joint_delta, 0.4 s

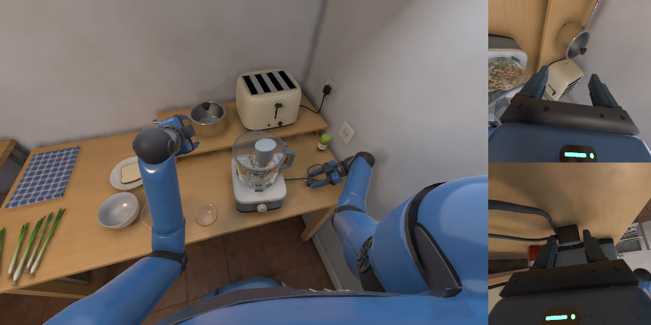R joints 47 30 58 41 -108 -113, 491 -449 34, 22 68 -71, -95 30 0, 50. L joints -20 25 130 -3 -101 -65, 585 40 370, 78 -24 -58, 63 23 74, 78. Torso joints 656. Base. Camera 103 -19 795, 59 -15 -79, -25 -97 0

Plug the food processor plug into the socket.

R500501497500501499460 B500500500
